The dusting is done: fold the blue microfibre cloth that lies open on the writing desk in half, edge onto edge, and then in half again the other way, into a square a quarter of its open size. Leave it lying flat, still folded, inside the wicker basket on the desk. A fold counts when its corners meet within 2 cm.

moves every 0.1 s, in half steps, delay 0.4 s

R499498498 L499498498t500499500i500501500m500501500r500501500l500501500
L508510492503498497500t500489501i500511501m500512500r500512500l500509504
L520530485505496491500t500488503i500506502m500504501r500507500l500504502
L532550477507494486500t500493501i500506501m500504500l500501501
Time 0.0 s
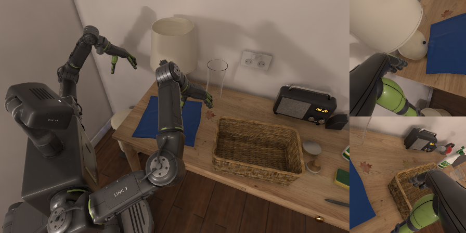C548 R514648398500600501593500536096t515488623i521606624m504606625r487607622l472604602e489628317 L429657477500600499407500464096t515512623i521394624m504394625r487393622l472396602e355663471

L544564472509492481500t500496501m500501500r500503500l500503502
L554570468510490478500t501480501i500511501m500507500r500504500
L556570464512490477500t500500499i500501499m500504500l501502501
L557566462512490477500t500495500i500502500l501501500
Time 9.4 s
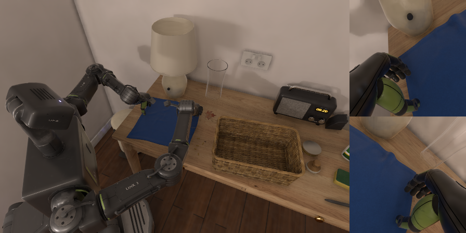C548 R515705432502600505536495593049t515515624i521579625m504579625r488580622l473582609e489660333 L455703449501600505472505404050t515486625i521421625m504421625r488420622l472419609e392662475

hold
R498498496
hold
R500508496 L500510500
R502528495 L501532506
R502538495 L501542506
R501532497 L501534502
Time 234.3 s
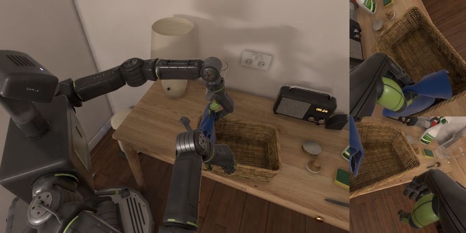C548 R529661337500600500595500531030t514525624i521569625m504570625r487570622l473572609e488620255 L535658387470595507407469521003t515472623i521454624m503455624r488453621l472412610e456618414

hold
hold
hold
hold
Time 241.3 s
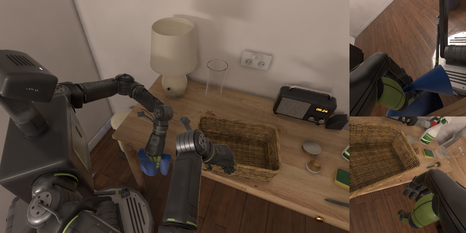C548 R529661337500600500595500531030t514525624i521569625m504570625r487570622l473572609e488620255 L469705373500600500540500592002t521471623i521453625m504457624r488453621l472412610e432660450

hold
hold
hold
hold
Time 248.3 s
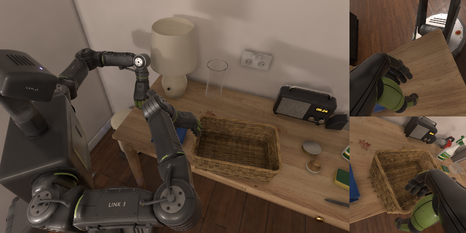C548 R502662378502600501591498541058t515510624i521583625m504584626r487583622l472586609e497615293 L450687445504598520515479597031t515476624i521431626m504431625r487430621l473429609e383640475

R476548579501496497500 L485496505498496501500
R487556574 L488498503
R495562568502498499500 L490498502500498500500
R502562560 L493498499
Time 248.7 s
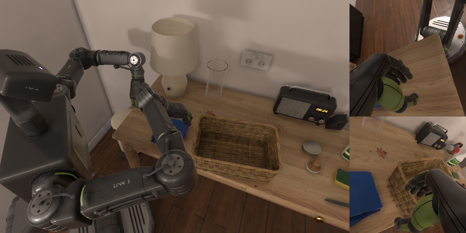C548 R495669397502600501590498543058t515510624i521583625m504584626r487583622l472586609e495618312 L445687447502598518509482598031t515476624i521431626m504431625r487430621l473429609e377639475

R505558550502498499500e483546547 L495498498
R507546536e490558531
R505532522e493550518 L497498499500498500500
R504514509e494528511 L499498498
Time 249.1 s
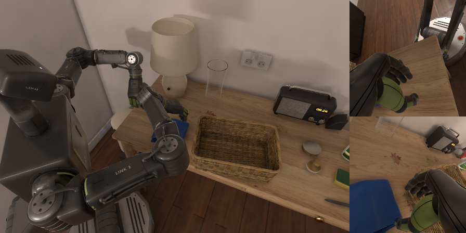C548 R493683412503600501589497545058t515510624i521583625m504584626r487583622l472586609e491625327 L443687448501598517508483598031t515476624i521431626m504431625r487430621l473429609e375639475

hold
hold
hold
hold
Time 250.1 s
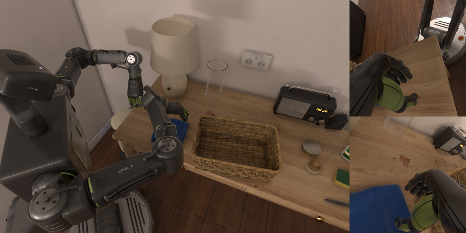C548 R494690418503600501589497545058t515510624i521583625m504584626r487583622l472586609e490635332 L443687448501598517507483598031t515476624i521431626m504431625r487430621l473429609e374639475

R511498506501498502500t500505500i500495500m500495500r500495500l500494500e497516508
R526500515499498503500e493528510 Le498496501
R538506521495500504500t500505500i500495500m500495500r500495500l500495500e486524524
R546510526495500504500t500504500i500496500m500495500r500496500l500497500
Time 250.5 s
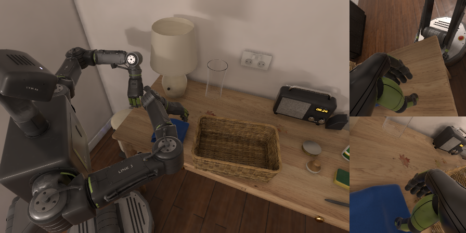C548 R494690418503600501589497545058t515510624i521583625m504584626r487583622l472586609e490635332 L443687448501598517507483598031t515476624i521431626m504431625r487430621l473429609e375639475

R548520529494500507500i500498500m500499500
R546524526494500507500t501513498i500493499m500496499
R535536520494500507500t500504500i500497500m500498500
R524546514494500507500t500511498i500493499m500495499
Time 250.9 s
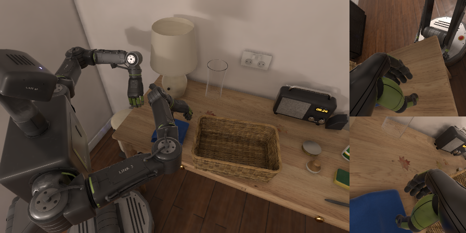C548 R504693424499600498589502546046t515516624i521577626m504577626r487577622l472579609e487639335 L443687448501598517507483598031t515476624i521431626m504431625r487430621l473429609e375638475

R511550506t499495501i500503500m500501500
R503546501
R498540496
R498532496500500500500
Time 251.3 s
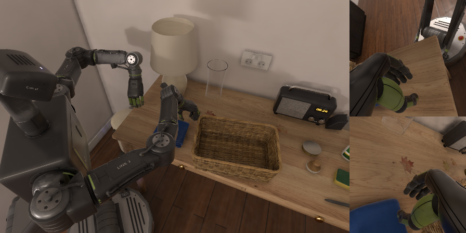C548 R511701428493600493589509546031t516525623i521571625m504573625r487576622l472578609e481643343 L443687448501598517507483598031t515476624i521431626m504431625r487430621l473429609e375639475

R499522498
R497514499t500499500
R498508496
hold
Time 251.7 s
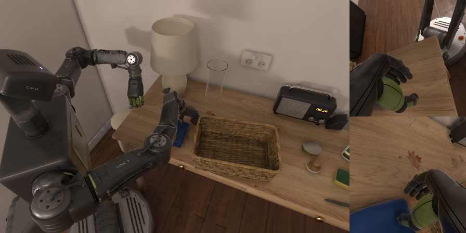C548 R511709428493600493588509546041t515519624i521575625m504575625r487576622l472578609e479648344 L443687447501598517507483598031t515476624i521431626m504431625r487430621l473429609e375639475

hold
R497504497r500496500l500496500
R494504496500500500500t501507499i500497500m500499500r500495500l500495500
R491504495499500503500t500504500i500496500m500496500l500495500
R492502492t500504500r500495500l500495500
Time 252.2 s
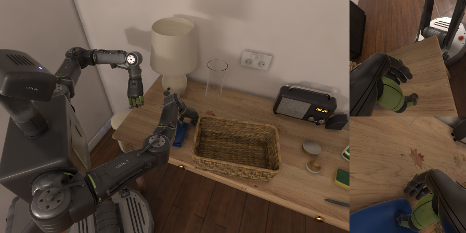C548 R511711428493600493588509546042t515519624i521575625m504576625r487576622l472578609e479648345 L443687447501598517507483598031t515476624i521431626m504431625r487430621l473429609e375639475

R493502494i500496500m500496500
R493502494t501502500i500496500m500496500r500495500l500495500
R492502492502500495500t501502500m500496500
R490500491503500492500t501507501i500496500m500496500r500495500l500495500
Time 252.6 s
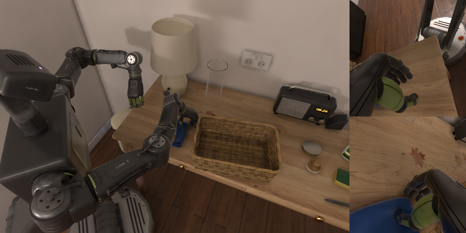C548 R510711428492599492588511546034t514523624i521572625m504572625r487570622l472572609e479648345 L443687447501598517507483598031t515476624i521431626m504431625r487430621l473429609e375639475

R490500491504500489500t501501501m500496500e508512483
R490500493506500489500t500501501i500496500m500496500r500494499l501495500
R492502492508500488500t500503500i500496500m500496500r500494499l501495500
R492502492508500488500i500496500m500496500r500494500l500495500
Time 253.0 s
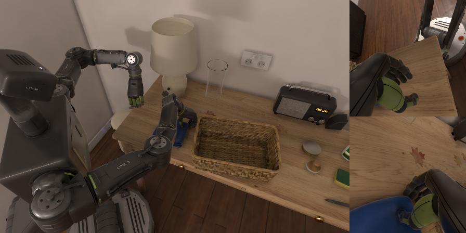C548 R508711427495600493589508546025t515528623i521568625m504568625r487565622l472567609e481648343 L443687447501598517507483598031t515476624i521431626m504431625r487430621l473429609e375639475

R493502494506500489500t500502500i500496500m500496500r500495500l500495500
R496502495505500491500t500502500i500496500m500495500r500495500l500495500
R496502495502500495500t500502500i500495500m500495500r500495500l500495500
R498504496501500497500t501503501i500495500m500495500r500495500l500495500
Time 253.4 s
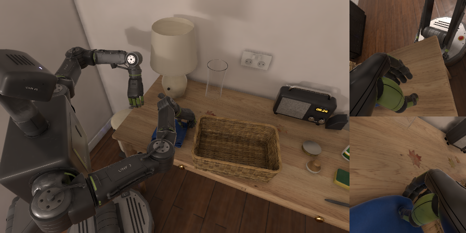C548 R507710426503600498589498546016t515532624i521563625m504563625r487558621l473561609e483650339 L443687447501598517507483598031t515476624i521431626m504431625r487430621l473429609e375638475

Ri500494500m500495500r500495500l500495500
Rt501504500i500493499m500495500r500495500l500495500
Rt501501500i500492499m500495500l500496500
Ri500492499m500494500
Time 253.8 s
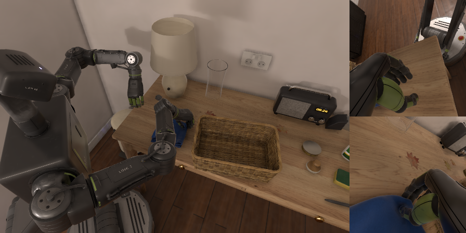C548 R507710426507600500588493546010t514533624i521560626m504557625r487552622l472555609e483650339 L443687447501598517507483598031t515476624i521431626m504431625r487430621l473429609e375638475

R498504496i500497499m500494500
Rt501508498i499494498m500497499
Rt503524492i498485494m501494496
R498498495t505538482i498477490m501490493
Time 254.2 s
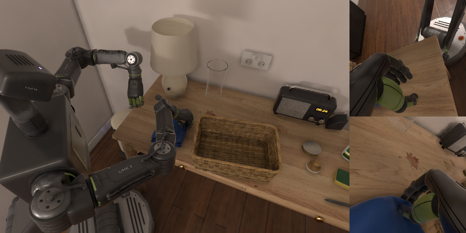C548 R507710426508600500588493546006t515533625i522556627m504552626r487547622l472549609e483650339 L443687447501598517507483598031t515476624i521431626m504431625r487430621l473429609e375638475

R498488495t506543477i498474488m501488493
R495476493
R492462492i498474487
R487450490501502502500t506541477i497473487m504488493
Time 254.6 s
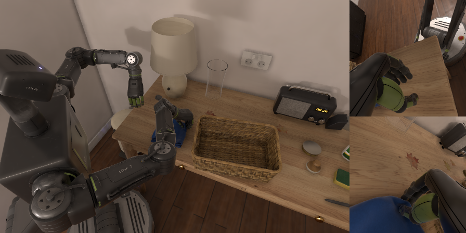C548 R507710426507600500588493546003t514536624i520555626m504551626r487547622l472549609e484650338 L443687447501598517507483598031t515476624i521431626m504431625r487430621l473429609e375638475

R483442490500504504500
R475438487499504507500
R471438484499504507500m504487493
R470438482501504506500i496473487e507476495
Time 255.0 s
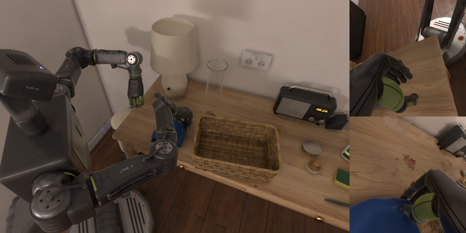C548 R505703425507600501589494545000t515537624i522555627m501551625r487547622l472549609e485646337 L443687448501598517507483598031t515476624i521431626m504431625r487430621l473429609e375638475

R472438482501504506500e506478493
R475438483499506507500t506541477i496472487e503474497
R478436484498506505500e500468504
R479436483497508503500e498448501
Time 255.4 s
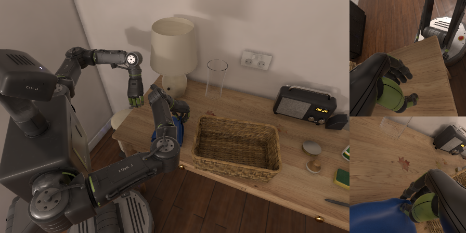C548 R499690423502600500590498542000t515538624i522555627m501550625r487547622l472549609e487639335 L443687448501598517507483598031t515476624i521431626m504431625r487430621l473429609e375639475

R484432483499508503500e497438499
R486434482499508503500m504487493e496446500
R488432483497508503500e492440497
R489434485499508503500e488434499
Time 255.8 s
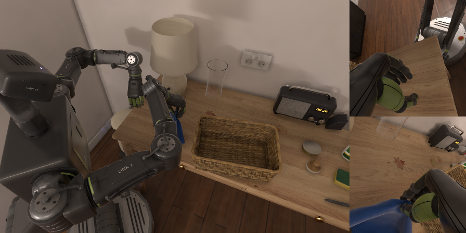C548 R494677419499600500592501538000t515537624i522554627m502550625r487547622l472549609e488631334 L443687448501598517507483598031t515476624i521431626m504431625r487430621l473429609e375638475

R492440486499508503500t506542476e485436500
R494446487498508501500
R496454491500508500500
R497468493
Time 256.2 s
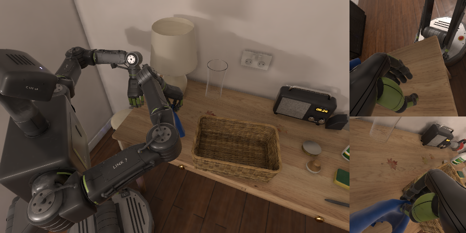C548 R492663416497600499595503532000t514537624i522554627m502550626r487547622l472549609e487618333 L443687447501598517507483598031t515476624i521431626m504431625r487430621l473429609e375638475

R499478494500502500500e492480501
R499486494e494482501
hold
hold
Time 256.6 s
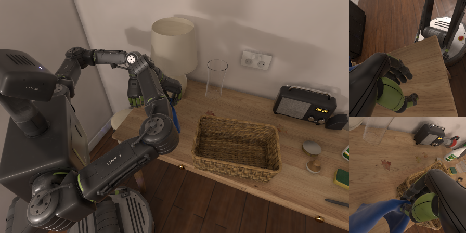C548 R491653415497600499596504527000t514537624i522554627m502550626r487547622l472549609e485611333 L443687448501598517507483598031t515476624i521431626m504431625r487430621l473429609e375638475

hold
R499498498
hold
hold
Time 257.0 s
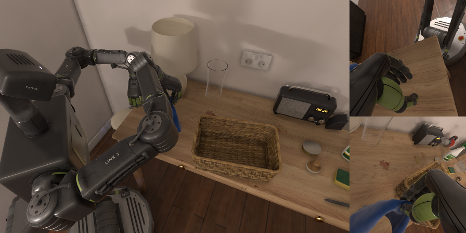C548 R491652414497600499596503527000t514537624i522554627m502550626r487547622l472549609e484608332 L443687447501598517507483598031t515476624i521431626m504431625r487430621l473429609e375638475

hold
hold
hold
hold
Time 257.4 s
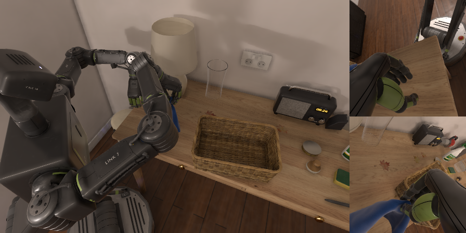C548 R491652414497600499596504527000t514537624i522554627m502550626r487547622l472549609e484608332 L443687448501598517507483598031t515476624i521431626m504431625r487430621l473429609e375638475

hold
hold
hold
hold
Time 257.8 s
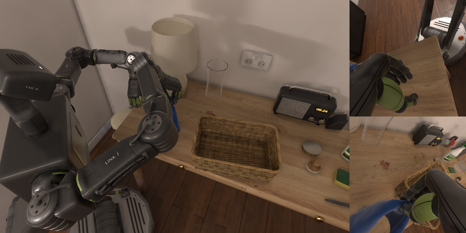C548 R491652414497600499596504527000t514537624i522554627m502550626r487547622l472549609e484608332 L443687448501598517507483598031t515476624i521431626m504431625r487430621l473429609e375638475

hold
hold
hold
hold
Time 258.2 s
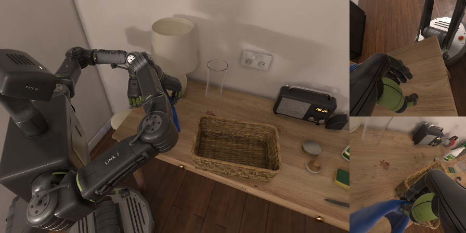C548 R491652414497600499596504527000t514537624i522554627m502550626r487547622l472549609e484608332 L443687448501598517507483598031t515476624i521431626m504431625r487430621l473429609e375638475

hold
hold
hold
hold
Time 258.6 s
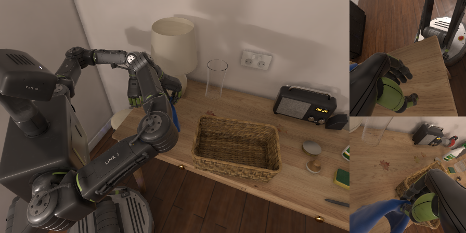C548 R491652414497600499596504527000t514537624i522554627m502550626r487547622l472549609e484608332 L443687448501598517507483598031t515476624i521431626m504431625r487430621l473429609e375638475

hold
hold
hold
hold
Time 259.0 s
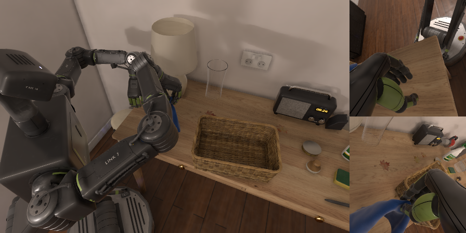C548 R491652414497600499596504527000t514537624i522554627m502550626r487547622l472549609e484608332 L443687448501598517507483598031t515476624i521431626m504431625r487430621l473429609e375638475

hold
hold
hold
hold
hold
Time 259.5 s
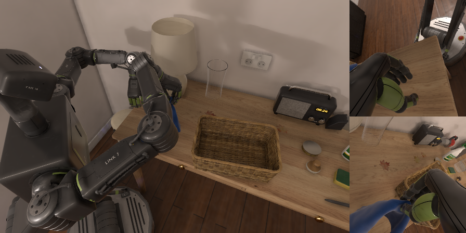C548 R491652414497600499596504527000t514537624i522554627m502550626r487547622l472549609e484608332 L443687448501598517507483598031t515476624i521431626m504431625r487430621l473429609e375638475

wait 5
R484498489500496500500
R468500481501490502500
R452500475499486503500
R443502470499482503500e501476478
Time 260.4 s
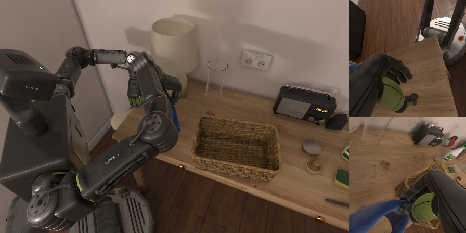C548 R491652414497600499596504527000t514537624i522554627m502550626r487547622l472549609e484608332 L443687448501598517507483598031t515476624i521431626m504431625r487430621l473429609e375638475

R437502467499480503500e500472476
R437502467499480503500e503484481
R437504467499480503500
R441504469499480503500
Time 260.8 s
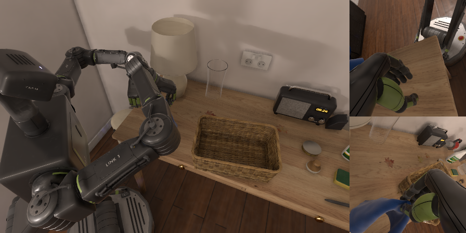C548 R482653410496600498593505537000t514537624i522554627m502550626r487547622l472549609e486606328 L443687447501598517507483598031t515476624i521431626m504431625r487430621l473429609e375638475

R449502472499482503500
R456500475499486503500
R466500482499490503500
R477500488498492501500
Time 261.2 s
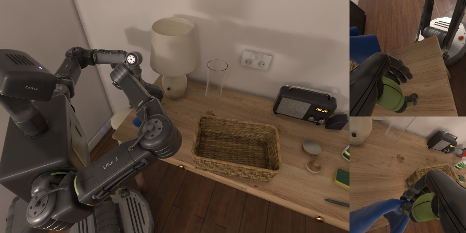C548 R468654403495600497587506550000t515537624i522554627m502549625r487547622l472549609e486604324 L443687448501598517507483598031t515476624i521431626m504431625r487430621l473429609e375638475

R494506496
R508512503
R521520513
R529526520
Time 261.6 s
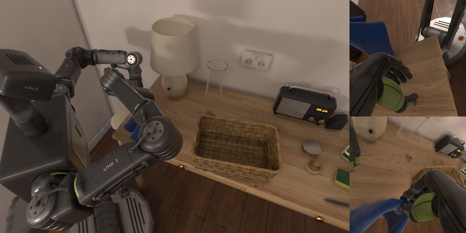C548 R461655400494600496582507557000t515537624i522554627m502549625r487547622l472549609e487603323 L443687447501598517507483598031t515476624i521431626m504431625r487430621l473429609e375638475

R537528525502500499500
R543526529
R546526530e507532510
R543528529501498497500e506536513
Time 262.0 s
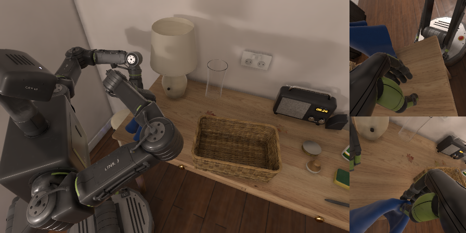C548 R465659403494600496582507557000t515537624i522554627m502549625r487547622l472549609e488606324 L443687447501598517507483598031t515476624i521431626m504431625r487430621l473429609e375638475

R540534526503498497500e504534514
R537540525503500497500e503532512
R534544522503500497500e504542514
R532546519503500497500e505548511
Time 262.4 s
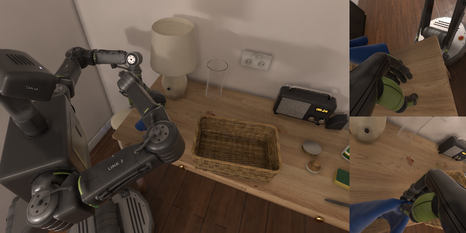C548 R476667410495600496581506558000t515537624i522554627m502549625r487547622l472549609e489613326 L443687448501598517507483598031t515476624i521431626m504431625r487430621l473429609e375638475

R530548519505500496500e505562511
R529550520e501560513
R529548520503500497500e498556514
R531546521505500496500e496556511 Le500500500
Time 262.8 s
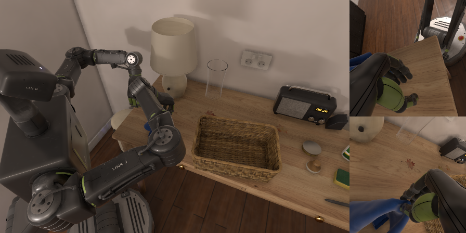C548 R484677416498600498581503558000t515537624i522554627m502549625r487547622l472549609e490621329 L443687448501598517507483598031t515476624i521431626m504431625r487430621l473429609e375638475

R533546520506500493500e494550511
R533546520505500491500
R534542522507500490500
R536542523508500492500i497472486e490540511
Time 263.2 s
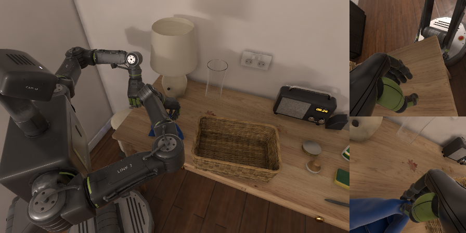C548 R490686420500600500582500558000t515537624i522554627m502549625r487547622l472549609e490634331 L443687448501598517507483598031t515476624i521431626m504431625r487430621l473429609e375638475

R537538525508500492500e486552513
R540536526506500493500
R543532527506500493500
R543528529506500493500
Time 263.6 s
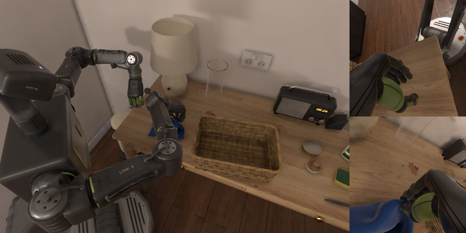C548 R498696426506600504581493558000t515537624i522554627m502549626r487547622l472549609e488642333 L443687448501598517507483598031t515476624i521431626m504431625r487430621l473429609e375638475

R541522528506500493500
R537518525506500493500
R528512518
R518504512503500497500
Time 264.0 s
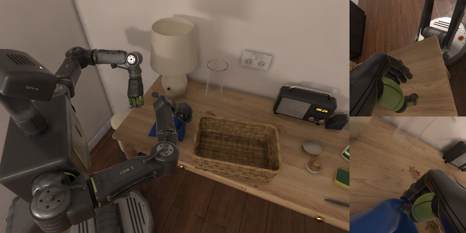C548 R507704432510599507581487557000t515538624i521555627m502549626r487547622l472549609e484649338 L443687448501598517507483598031t515476624i521431626m504431625r487430621l473429609e375638475

R509500505
hold
hold
hold
